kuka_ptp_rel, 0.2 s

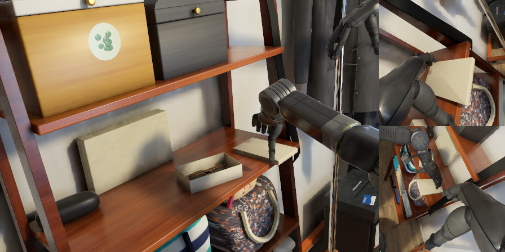R joints 12 142 56 107 -44 88 -126, 257 -159 274, 0 0 -100, 100 0 0, 96, tips 15 -12 123, 21 106 124, 4 106 125, -13 107 122, -28 104 102. L joints 105 9 -81 69 116 -64 -42, 510 -116 39, 15 -12 -98, 13 99 -10, 96, tips 15 32 111, 21 -125 111, 4 -126 113, -13 -126 109, -29 -119 90. Torso joints 257. Camera 698 806 466, 3 -94 -34, -99 0 -11

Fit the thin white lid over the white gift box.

L: PTP_REL {A1 -1.01, A2 -3.13, A3 2.15, A4 -5.09, A5 1.54, A6 -4.28, A7 -8.80}
L: SET_thumb({thumb_x 0.0, thumb_y -3.6, thumb_z 2.0})
L: SET_index({index_x 0.0, index_y 2.7, index_z 2.2})
L: SET_middle({middle_x 0.0, middle_y 3.2, middle_z 2.3})
L: SET_ring({ring_x 0.0, ring_y 3.4, ring_z 2.3})
L: SET_little({little_x -0.1, little_y 2.9, little_z 2.1})
